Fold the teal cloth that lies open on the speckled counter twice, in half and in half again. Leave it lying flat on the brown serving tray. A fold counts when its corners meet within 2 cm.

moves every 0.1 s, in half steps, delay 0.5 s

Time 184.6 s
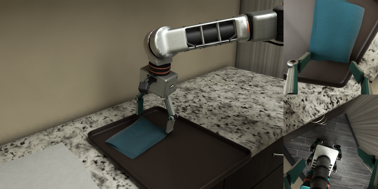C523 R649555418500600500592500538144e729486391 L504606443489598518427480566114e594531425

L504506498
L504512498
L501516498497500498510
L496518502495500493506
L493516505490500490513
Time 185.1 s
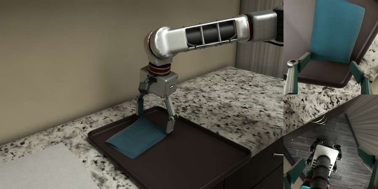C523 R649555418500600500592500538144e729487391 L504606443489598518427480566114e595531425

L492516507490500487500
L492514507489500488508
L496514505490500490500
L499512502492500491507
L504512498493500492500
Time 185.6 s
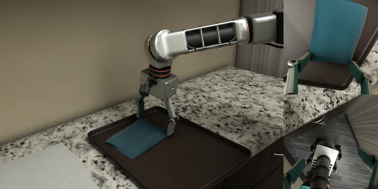C523 R650555418500600500592500538144e729487391 L504609443491598516427483566124e592533426

L504510495495500493500
L504508498495500493500
L501506498497500495500
hold
hold
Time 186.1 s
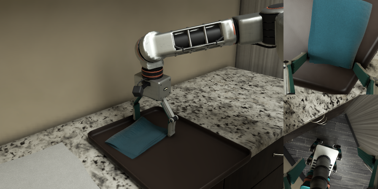C523 R649556418500600500592500538144e729487391 L503612443499600508426494567136e586533427

hold
L500480500502500501503
L498458499502500504500
L498446493503492505500
L496450486502480504494
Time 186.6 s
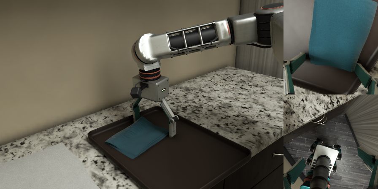C523 R649555418500600500592500538144e729487391 L504613443503600505426499567136e583532427

L495466478499468504500
L492480471496462502488
L492490468494458501500
L491494467496456499495
L491496467497454500500
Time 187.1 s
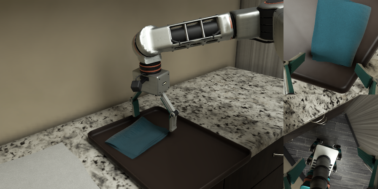C523 R650555418500600500592500538144e729486391 L503605442501600507423496564139e586528427

L492496465496454502495
L493496467496454502500
L495494468496456502495e497512500
L494498469496456499500e499512502
L495498471496456499495e492510501
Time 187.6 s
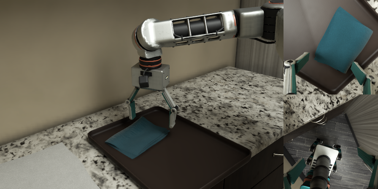C523 R649555418500600500592500538144e729487391 L501602436498600504407497537122e587531427

L498500473495454496500
L502498476495454496496
L503502477495456496500
L503502477495456496495
L503502477495456496500
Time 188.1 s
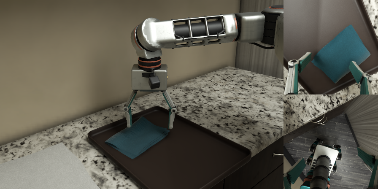C523 R649555418500600500592500538144e729487391 L500602428497600500400497500107e587534427

L503502477495456496495
L503502477495456496500
L502502478495454496495
L502504478494454498500
L502506478494456498500
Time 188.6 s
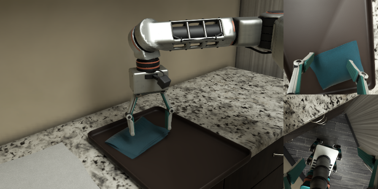C523 R649556418500600500592500538144e729486391 L500602423500600496405499470098e585537427

L502518481493464499500e490520500
L502526484494474501500
L502524491496484499500
L501512496497492500497
L500504500500498500500
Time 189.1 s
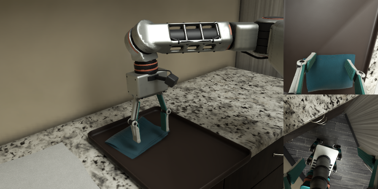C523 R649555418500600500592500538144e729486391 L501603418504600493422498437088e583541427

L500500500
hold
hold
hold
L499508502500504500500
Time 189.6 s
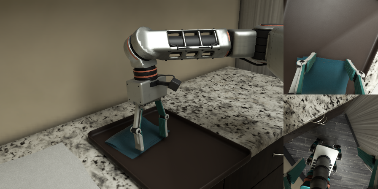C523 R649555418500600500592500538144e729486391 L501606416505599491429497430085e582545427

L497516500500506500500
L497520500500506500500
L498520499
L500516500
L500512500500500500505
L500510500
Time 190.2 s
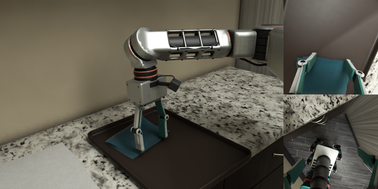C523 R650555418500600500592500538144e729486391 L501607417504599491427497432085e582546427

L500510500497500500509
hold
L500506500499500502503
L500508500500500500500
L500506500500500500504
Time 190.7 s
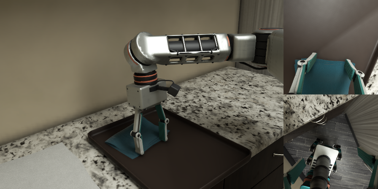C523 R650555418500600500592500538144e729486391 L501609417505600492426498432089e582547427

hold
L500506500
L500506500500500500497
hold
L498506499498500499508
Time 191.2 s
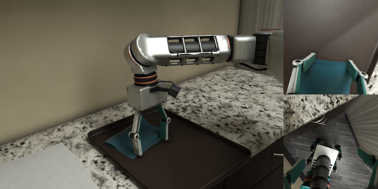C523 R650555418500600500592500538144e729487391 L501610417505600491426498432102e582548427

hold
hold
hold
hold
hold
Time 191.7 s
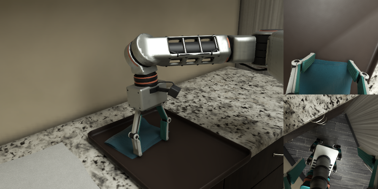C523 R650555418500600500592500538144e729486391 L501610417505600491426498432100e582548427

L500506500
hold
hold
L500506500500500500504
L500508500500500500508
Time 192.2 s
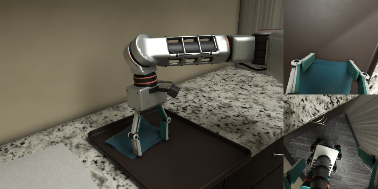C523 R650555418500600500592500538144e729487391 L501610417505599491426498432101e582548427

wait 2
L500504500
L500498500
L500482500
L500472500
L500462500
L500460497501500498500
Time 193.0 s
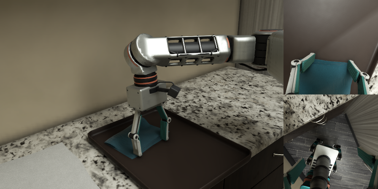C523 R650556418500600500592500538144e729487391 L501611417505600491426498432110e582548427

L498470499
hold
hold
hold
hold
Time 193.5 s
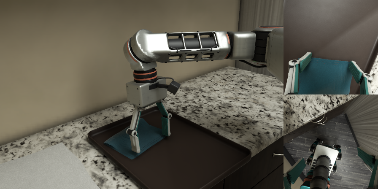C523 R649555418500600500592500538144e729486391 L501606417505599491426498432111e582544427

L501498511502514501496
L500496523503528502493
L501494531505540504500
L499494533505542504497
L501494534505542504500
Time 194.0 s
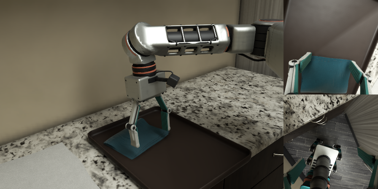C523 R649555418500600500592500538144e729486391 L501603417505600492426498432111e581542427

L501494534505542504496
L499494533503542505500e517482498
L499494533503542505497
L499494533503542505500
L501496534503542505497
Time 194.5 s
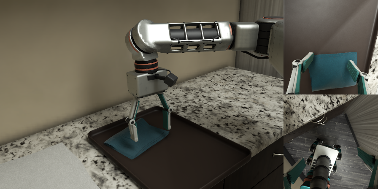C523 R649555418500600500592500538144e729486391 L501602423501600494410498456098e584540427

L501496531503542505500
L502496530505542504497
L503496528503540502500
L503498528503540502497
L503500528505542504500
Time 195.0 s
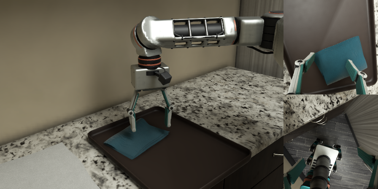C523 R649555418500600500592500538144e729486391 L501601430496600497401496484091e587537427

L504502527506542502497
L506502525506542502500
L506502525506542502497
L506502525506542502500
L506500525508540503500e507480498
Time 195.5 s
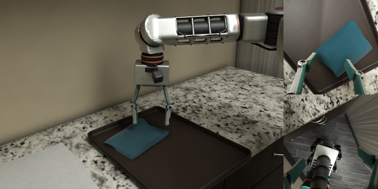C523 R649556418500600500592500538144e729486391 L502600437494600502402493518082e590534426

L506500525508540503500
L507500523506538505500
L505502517503528502500
L501502508502514501497
hold
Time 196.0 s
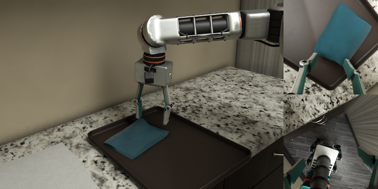C523 R649556418500600500592500538144e729486391 L503601441493600508411491545079e591531426

L500500500
hold
hold
hold
hold
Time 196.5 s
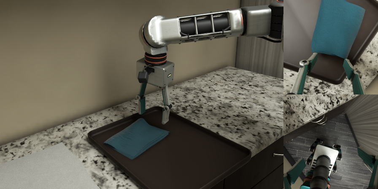C523 R649556418500600500592500538144e729486391 L503601445494599511421488560079e591529426

L492504501493512492495
L483510502487522484492
L479514504484522482500
L485516503487512484500
L496514499490504490500
L505512497493502492496
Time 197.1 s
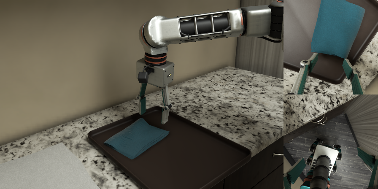C523 R649555418500600500592500538144e729486391 L504601445494599511421488560072e590529426

L507512495493502492500
L505512497492500491497
L502512497490500490500
L503512500490500490500
L503512500492500491500
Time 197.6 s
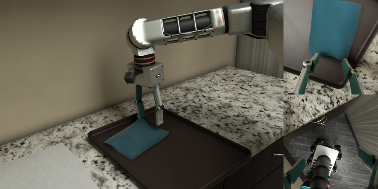C523 R650555418500600500592500538144e729486391 L501604445506600501428503569064e579527427

L501512498493500492500
L501510498495500493500
hold
hold
hold
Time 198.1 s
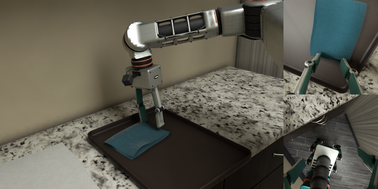C523 R650555418500600500592500538144e729486391 L502606444513599495428513569061e574527428

hold
hold
L501502498502500501500
L502498497503500502500
L502492497503500505500
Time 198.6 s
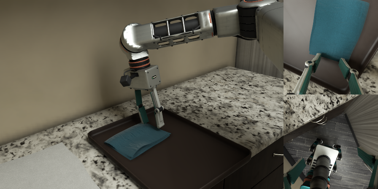C523 R650556418500600500592500538144e729486391 L502607444515599493429516568059e572527428

L501486498503500505500
L501476498505500507500
L500466500506500505500
L501460498506500505500
L501460498505500507500
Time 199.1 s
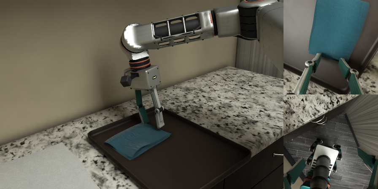C523 R649556418500600500592500538144e729486391 L502606444514599494429514569059e574527428

L501472498503500505500
hold
L500496500
hold
hold
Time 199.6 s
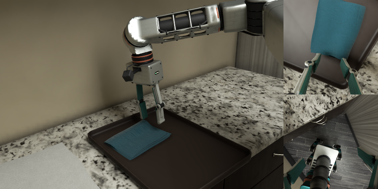C523 R649555418500600500592500538144e729486391 L502599444509600499428507569061e578523427

L502478501502500501511
L503456502503500502524e508466493
L505436504e513454490
L508426503502500504522e516446487
L508420503502500504500e514446486
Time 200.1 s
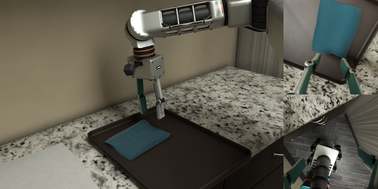C523 R649555418500600500592500538144e729486391 L502598444508600500428506569061e579522427

L506416505505500504513e517462488
L505424504505500504500e515484494
L505438504e512496497
L503462502e506502499
L502482501500500500500
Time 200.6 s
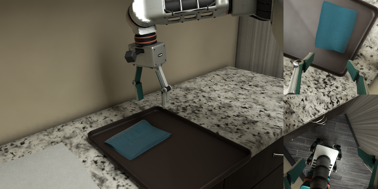C523 R649555418500600500592500538144e729486391 L504585444505600502428503569101e582513425

hold
hold
hold
hold
hold
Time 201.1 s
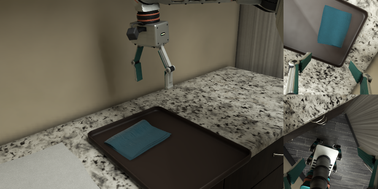C523 R649556418500600500592500538144e729487391 L504573445503600504428500569111e584511424

hold
hold
hold
hold
hold
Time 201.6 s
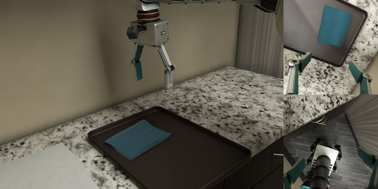C523 R649555418500600500592500538144e729487391 L504573445503600504428500569111e584511424

hold
hold
hold
hold
hold
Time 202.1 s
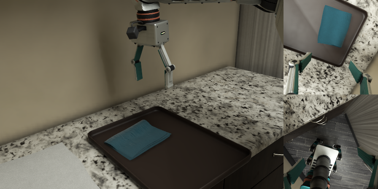C523 R649555418500600500592500538144e729487391 L505573445503600504428500569111e584511424

done
